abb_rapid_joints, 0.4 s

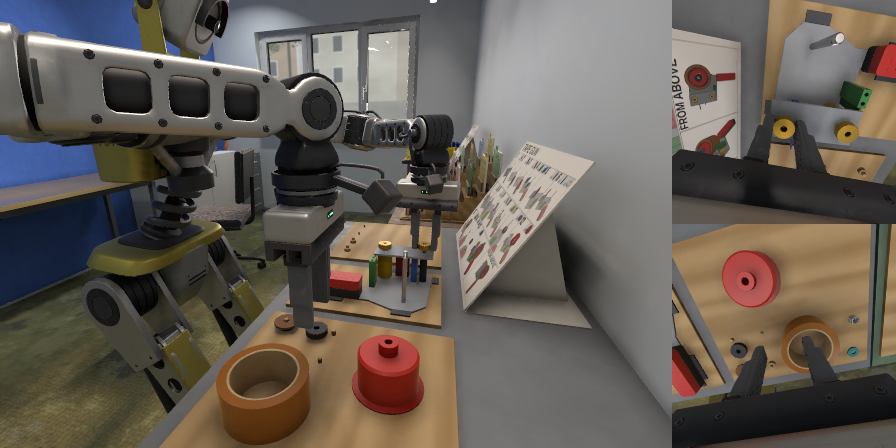R joints 95 61 -99 111 -89 85 -131, 410 -268 123, 0 0 -100, 1 -100 0, 44. L joints 78 16 -80 72 -103 93 141, 515 60 87, 0 0 -100, -100 8 0, 25. Torso joints 380. Base. Camera 542 -583 323, -29 91 -30, 95 30 -2
T_ROB_R: MoveAbsJ [95.1,61.3,-99.0,111.4,-89.4,85.0,-130.7], vmax, fine, tool0;
T_ROB_R: g_MoveTo 44.3;
T_ROB_L: MoveAbsJ [77.8,15.9,-80.1,72.4,-103.1,92.8,140.7], vmax, fine, tool0;
T_ROB_L: g_MoveTo 24.7;
Set_torso [380.3];
Set_base [0.0,0.0,0.0];

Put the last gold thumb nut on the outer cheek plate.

T_ROB_R: MoveAbsJ [95.1,61.2,-99.0,111.3,-89.4,85.0,-130.7], vmax, fine, tool0;
T_ROB_L: MoveAbsJ [77.8,16.0,-80.8,72.1,-102.5,91.8,128.4], vmax, fine, tool0;
T_ROB_L: g_MoveTo 0.2;
